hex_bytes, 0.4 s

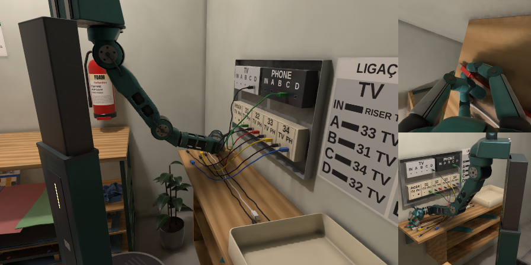R 103 475 1236, 9 64 76, -8 77 -64, 21, tips 0 30 106, 12 7 152, -12 7 152. Base. Camera 493, 0 30 95, 100 -1 0

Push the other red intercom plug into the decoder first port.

7C774C745800800800F4C800800800800800800800800800800800800
